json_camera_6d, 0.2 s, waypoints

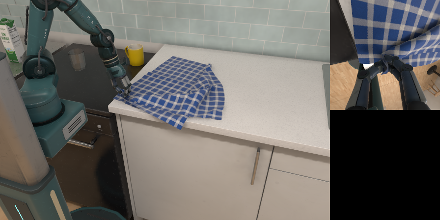R -159 -64 1143, 28 84 47, 86 -1 -50, 0, tips 0 -4 123, 10 6 124, -10 3 123. Camera 699, -4 -81 -58
{"arm": {"position": [-0.159, -0.064, 1.143], "rotation": [0.417, -0.543, 0.729, 0.865, -0.010, -0.502], "gripper": 0.000, "thumb": [0.000, -0.004, 0.123], "index": [0.010, 0.006, 0.124], "middle": [-0.010, 0.003, 0.123]}}

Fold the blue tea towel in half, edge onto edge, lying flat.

{"arm": {"position": [-0.161, -0.063, 1.150], "rotation": [0.417, -0.541, 0.730, 0.872, 0.011, -0.490], "gripper": 0.000, "thumb": [0.000, 0.026, 0.101], "index": [0.010, -0.021, 0.109], "middle": [-0.010, -0.018, 0.110]}}
